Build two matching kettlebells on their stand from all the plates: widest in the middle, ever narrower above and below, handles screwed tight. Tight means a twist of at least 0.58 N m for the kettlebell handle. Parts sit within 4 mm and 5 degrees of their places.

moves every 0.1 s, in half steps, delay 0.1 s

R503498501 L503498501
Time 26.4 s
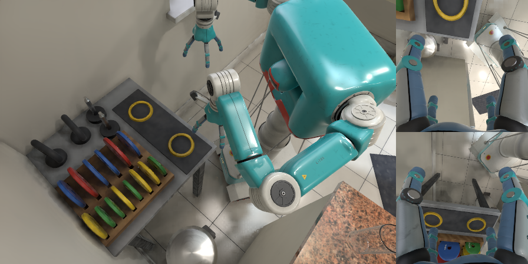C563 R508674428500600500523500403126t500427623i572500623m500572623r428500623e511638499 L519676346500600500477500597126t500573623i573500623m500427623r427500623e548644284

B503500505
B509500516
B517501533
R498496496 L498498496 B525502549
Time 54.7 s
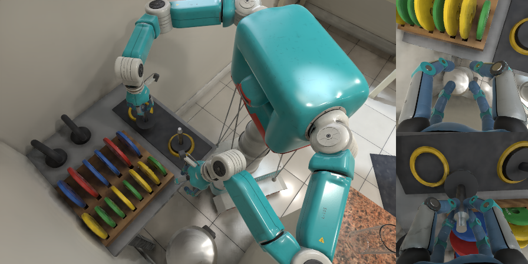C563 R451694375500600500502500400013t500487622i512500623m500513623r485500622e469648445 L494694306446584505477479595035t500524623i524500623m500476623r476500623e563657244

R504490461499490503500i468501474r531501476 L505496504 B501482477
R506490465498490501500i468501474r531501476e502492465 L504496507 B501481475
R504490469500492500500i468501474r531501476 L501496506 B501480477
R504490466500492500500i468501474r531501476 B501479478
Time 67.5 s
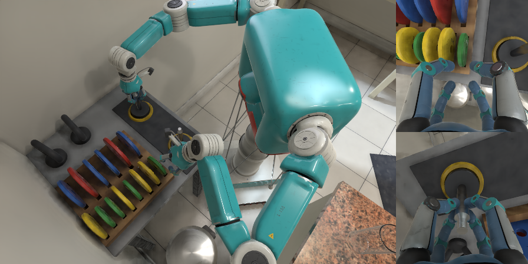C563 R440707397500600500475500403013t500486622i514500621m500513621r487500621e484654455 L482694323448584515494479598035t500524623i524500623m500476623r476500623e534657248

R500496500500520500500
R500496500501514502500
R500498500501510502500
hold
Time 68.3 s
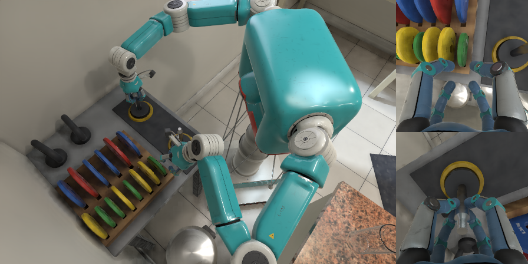C563 R439707397500600500463500407013t500487622i514500621m500513621r487500621e484654455 L482694323448584515494479598035t500524623i524500623m500476623r476500623e534657248

Rt500490505i500500502m500501503r499500502
Rt500445503i550500505m500551505r450500505
Rt500420487i583500485m500584485r416500485
R503498501t500426473i577500478m500578478r418500473
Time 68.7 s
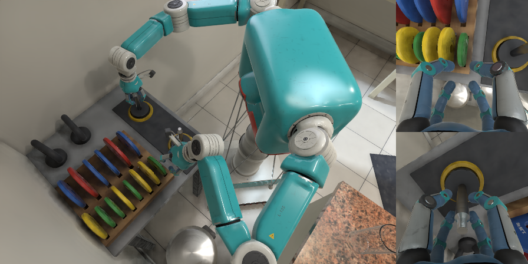C563 R439707397500600500462500407069t500454629i537500629m500537629r464500629e484654455 L482694323448584515494479598035t500524623i524500623m500476623r476500623e534657248

Ri547500476r449500471e501492502
Rt500483484i522500481m500522480r479500481
Ri511500489
Ri506500493
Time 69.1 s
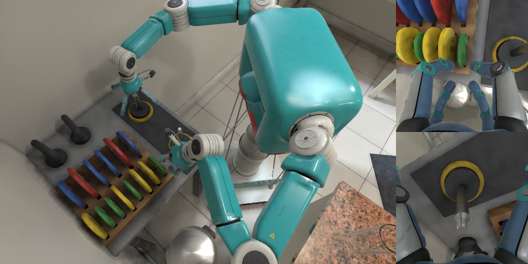C563 R439707397499600500462500407126t500397601i602500603m500601604r397500602e484653455 L482694323448584515494479598035t500524623i524500623m500476623r476500623e534657248

R500490500t500505504i490500508m500494505r509500508 L498500501
R501480502t500510509i490500508m500492507r513500511 L496506502
R501464502t500508506i493500506m500493505r510500508 L488518504
R500446500i499500499m500498500r503500501 L478532505
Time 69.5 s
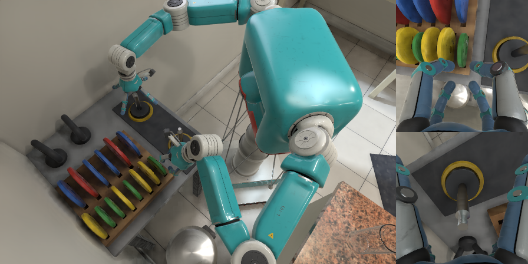C563 R439705397500600500462500407126t500409613i593500612m500593611r407500611e484653455 L481696323448584514494479598035t500524623i524500623m500476623r476500623e534657248

R503426494498500501500i502500497m500501498r498500497 L472540506500498500500
R510418488496500500500t500498496i508500493m500509491r492500493 L470542507
R512428484490504503500t500505502i514500486m500514486r485500485 L472538508
R513456482480508509500t500507505 L480530506
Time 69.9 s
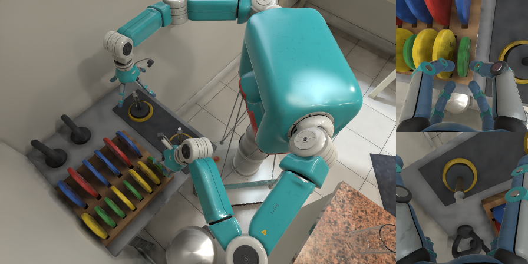C563 R440689395499600497462497408126t500408610i593500611m500593611r407500612e483646455 L474705325448584514493479598035t500524623i524500623m500476623r476500623e532663251

R515478478473510512500t500512509 L486522503
R518486474470512512500t500512508r495500494 L488520504
R519488472470512512500t500512507 L488518504
R520490469470510512500t500511504 L488518504
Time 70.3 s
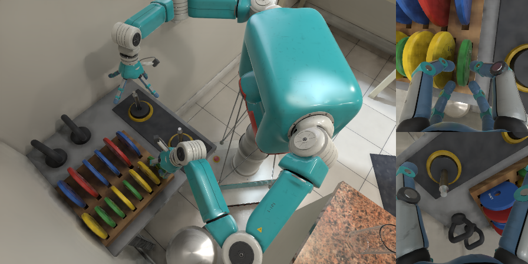C563 R443685390490597478456476414126t500421620i602500603m500602603r398500602e484648462 L471711325448584514493479598035t500524623i524500623m500476623r476500623e531667253

R520492469470510512500t500509503e509522534 L489516506
R521492471471510513500t500506501 L493514504
R521492471470510512500t500502500 L495508503
R520488469468510513500 L498500501
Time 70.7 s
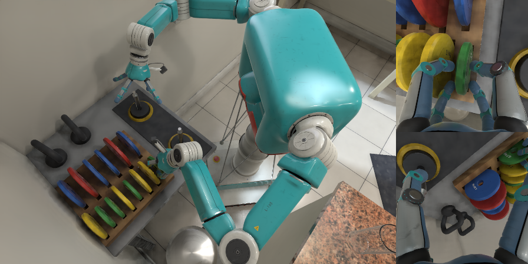C563 R447683383479589459453454425126t500432623i602500603m500602603r398500602e486653469 L469715326448584514493479598035t500524623i524500623m500476623r476500623e530670255

R520492469470512512500t500498500
R520492469470512512500
R521492468471510513500t500497500
R521492468471510513500t500495498i497500503m500497503r503500503
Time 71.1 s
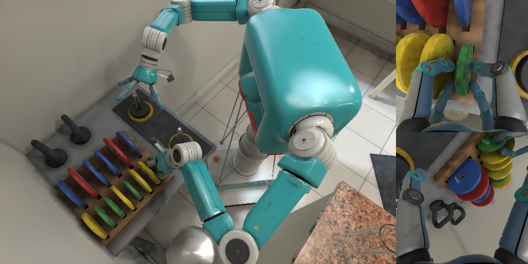C563 R451682376467575442452434442126t500430623i602500602m500602602r398500602e488660473 L468715326448584514493479598035t500524623i524500623m500476623r476500623e530670255

R521492468470510512500t500492497i500500501m500501500r499500500
R520492469470510512500t500502501i492500507m500492507r508500507
R518490470471510513500i491500506m500491506r509500506
R519490467469512514500t500506502i489500508m500488509r512500509
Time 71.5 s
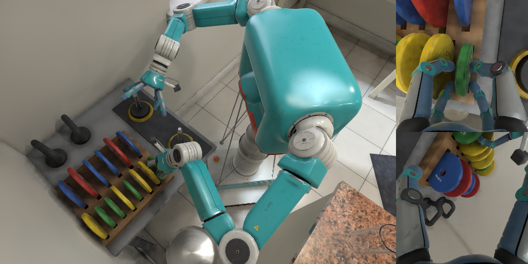C563 R455680369456557430455419462126t500426622i597500608m500597607r403500607e492670474 L468715326448584514493479598035t500524623i524500623m500476623r476500623e530670255

R521492466468512513500t500504501i489500508m500488508r512500508
R519492467470510512500t500502500i489500508m500489508r511500508
R519492467471510513500i490500506m500490506r510500506
R519492467471512513500i485500507m500486507r514500507
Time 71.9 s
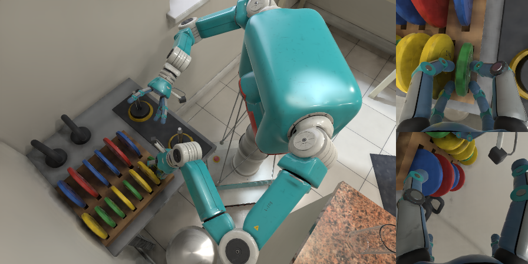C563 R458679362446536424460409486126t500432624i584500617m500583617r417500617e497684469 L468715326448584514493479598035t500524623i524500623m500476623r476500623e530670255

R521490468471512513500i486500505m500487505r514500505
R521490466471510513500t500497499m500489504
R518492470473510512500t500489496i492500502m500492502r508500502
R515494476476510511500t500489496i493500501m500494501r507500501
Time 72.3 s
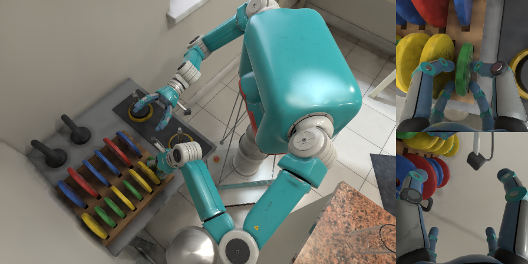C563 R462677354438513423469405509126t500430623i569500623m500569623r431500623e507699460 L468715326448584514493479598035t500524623i524500623m500476623r476500623e530670255

R513494482481506508500m500495500
R509494486487504505500t500509504i492500501m500493501r508500501
R505496493t500523508i476500502m500476502r524500502
Rt500511503i500500499m500500499r500500499
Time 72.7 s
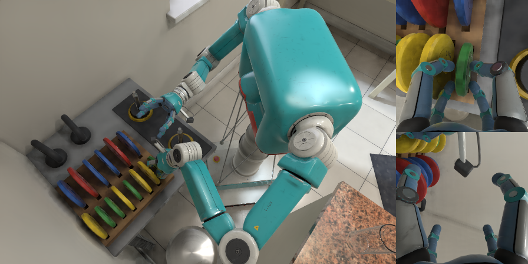C563 R464676351434501425474406522121t500426622i561500624m500561624r439500624e517708453 L468715326448584514493479598035t500524623i524500623m500476623r476500623e530670255

Rt500503499i506500499
Rt500498497m500511498
Rt500502500i501500500m500500501r499500500
Rt500502500i502500500m500502500r498500500
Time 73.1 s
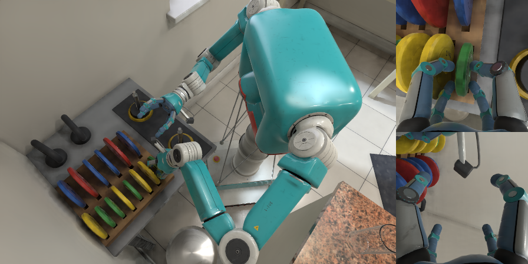C563 R464676351434501425474406522112t500436623i561500624m500561624r439500623e517709452 L468715326448584514493479598035t500524623i524500623m500476623r476500623e530670255

Rr498500500
R500496500i502500499
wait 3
Lt500495500i495500500m500505500r505500500
hold
Lt500495500i495500500m500505500r505500500
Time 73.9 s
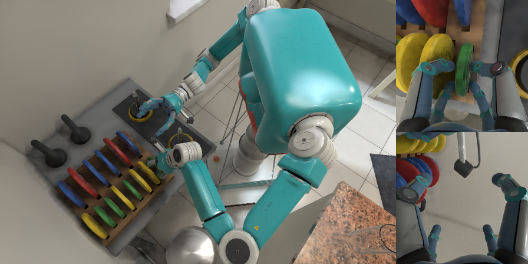C563 R464676351434501425474406522112t500437624i562500623m500562623r438500623e517709452 L468715326448584514493479598034t500523623i523500623m500476623r476500623e530670255

Lt500495500i495500500m500505500r505500500
Lt500495500i495500500m500505500r505500500
Lt500499500i499500500m500501500r501500500
Lt500491495i486500493m500514493r514500493
Lt500481489i473500483m500527483r527500483
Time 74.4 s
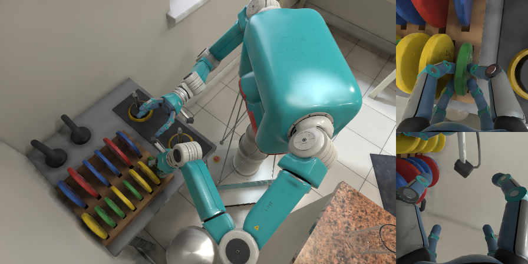C563 R464676351434501425474406522112t500437624i562500623m500562623r438500623e517709452 L468715326448584514493479598024t500518624i518500624m500481624r481500624e530670255

Lt500476484i466500475m500534475r534500475
Li468500476r534500474
Li469500477
Lm500531477
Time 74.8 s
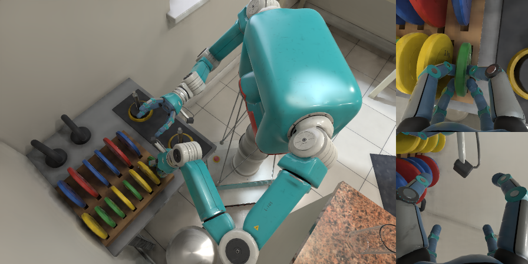C563 R464676351434501425474406522112t500437624i562500623m500562623r438500623e517709452 L469715327449585515493479598018t500515622i515500622m500484622r482500623e530670255

Lt500479486
hold
hold
L498488496
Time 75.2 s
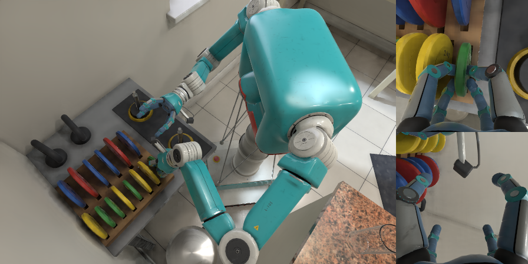C563 R464676351434501425474406522112t500437624i562500623m500562623r438500623e517709452 L469715327449585515493479598018t500515622i515500622m500484622r482500623e530670255

L498478496
L498466496
R500498500 L498466496t500485491i474500482m500527481r525500483
L497454499t500483489i472500478m500530477r528500480
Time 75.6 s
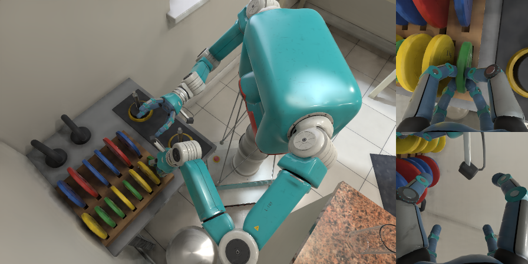C563 R464677351434501425474406522112t500437624i562500623m500562623r438500623e517709452 L468712326449585514493479598013t500512620i513500621m500486622r487500620e530669255

L498448501
L500440500
L499432498
L503420501
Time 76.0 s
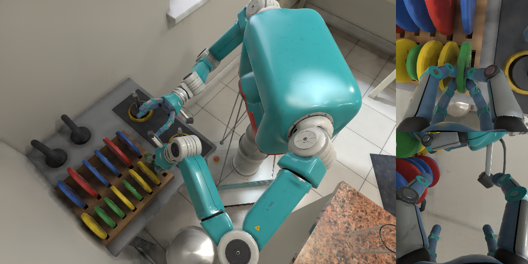C563 R464677351434501425474406522112t500437624i562500623m500562623r438500623e517709452 L468702326449585514492479598013t500512620i513500622m500486622r487500621e528664254

L501410502
L491410505
L479414507
L464422513
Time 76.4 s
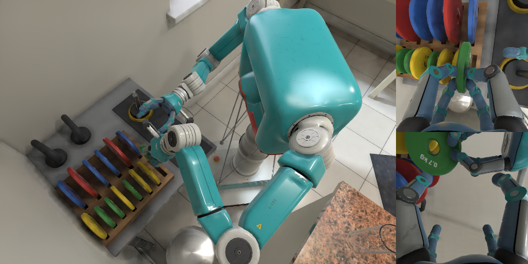C563 R464677351434501425474406522112t500437624i562500623m500562623r438500623e517709452 L466685326448585514493480598013t500512620i513500622m500486622r487500621e525655255

L455428517
R503496501498500501500 L455438517
L460448515
L472462511
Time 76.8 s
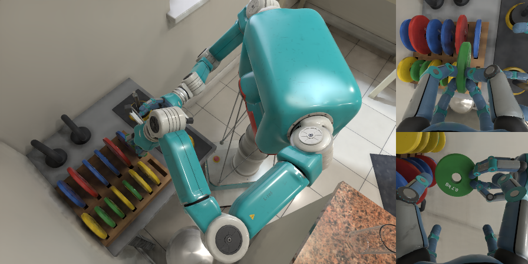C563 R464677351434500425474406523112t500437624i562500623m500562623r438500623e517709452 L456672330449585514493480598012t500512620i513500622m500486622r487500621e518648261

L483472507
L495484503
hold
hold
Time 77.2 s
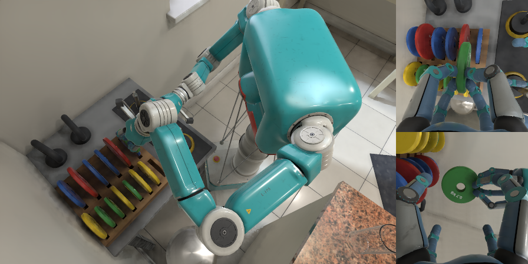C563 R464676351434500425474406523112t500437624i562500623m500562623r438500623e518709452 L453668331449585514493480598012t500512620i513500622m500486622r487500621e515645264

R500496500502500504500
R498498496506500506500
R494498494507500510500
R493500490510500515500
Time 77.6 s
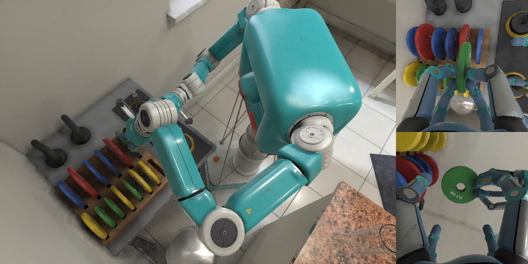C563 R463677350434500425477405520112t500437624i562500623m500562623r438500623e517708452 L453669331448585514493479598012t500512620i513500622m500486622r487500621e515645264

R490500485514500522500
R486500482516500526500
R484500483518498525500
R484500483519498526500
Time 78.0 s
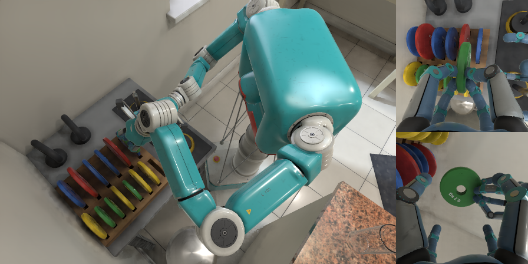C563 R460677347434497425493401510112t500437624i562500623m500562623r438500623e514706451 L453669331448585514493479598012t500512620i513500622m500486622r487500621e515645264

R483500482519500526500e478476496
R483498482519500526500
R487498484516500526500
R488500486513500520500 L503494501501500502500
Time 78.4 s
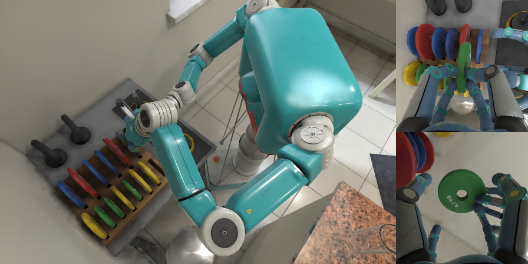C563 R456677343435495424513401496111t500437624i562500623m500562623r438500623e508701450 L453668330448584514492479598012t500512620i513500622m500486622r487500621e515645264

R488496482510500515500
R484496479506500508500
R478496476
R477494474
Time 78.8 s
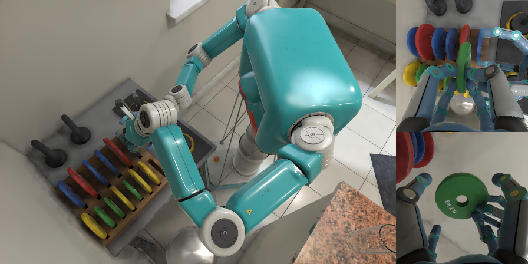C563 R453677339436493423523403490113t500437624i562500623m500564623r438500623e506699447 L452669330448584514492479597012t500512620i513500622m500486622r487500621e515645264

R479496477
R485496485
R494498492m500497500
hold
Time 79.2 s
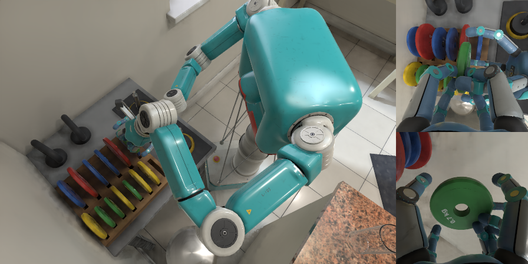C563 R449677334436493423523403490114t500437624i562500623m500565623r438500623e505697442 L452669330448584514492479597012t500512620i513500622m500486622r487500621e515645264

Rm500496501
R499496503
R499496503502500499500
R499496503503500501500m500496502
